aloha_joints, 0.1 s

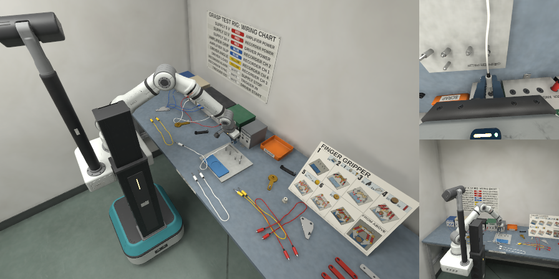R joints 122 48 87 22 31 -52, -265 -592 66, 1 -34 -94, 100 4 0, 12. Torso joints 519. Base. Camera -1013 105 1015, 60 -42 -68, -56 -83 1
[2.135, 0.834, 1.517, 0.379, 0.535, -0.904, 0.11, 0.519, 0.000, 0.000, 0.000]

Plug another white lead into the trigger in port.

[2.130, 0.845, 1.506, 0.382, 0.530, -0.903, 0.00, 0.519, 0.000, 0.000, 0.000]
